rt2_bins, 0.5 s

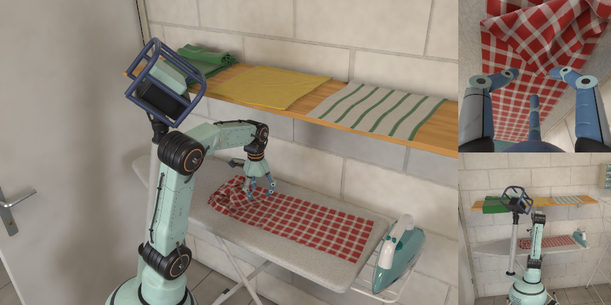R 313 237 941, 0 0 -100, 78 62 0, 59, tips 0 -38 147, 32 19 147, -32 19 147. Camera 116 -1027 1866, 7 86 -50, 99 -12 -7

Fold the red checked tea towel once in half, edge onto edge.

0 128 141 103 125 121 118 148 128 128 128 128 128 128 128 128 128
